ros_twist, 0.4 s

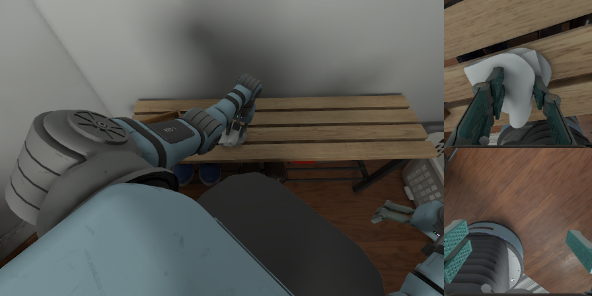R 455 -211 599, 0 0 -100, 0 -100 0, 120. L 462 348 493, -6 11 -99, 47 -88 -13, 38. Camera 82 48 1188, 36 35 -86, 69 -72 -1

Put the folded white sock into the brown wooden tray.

right_twist: {linear: {x: 0.000, y: 0.000, z: 0.000}, angular: {x: 0.00, y: 0.00, z: 0.00}}
right_gripper: {position: 0.120}
left_twist: {linear: {x: 0.016, y: -0.009, z: 0.000}, angular: {x: -0.01, y: 0.01, z: 0.00}}
left_gripper: {position: 0.018}
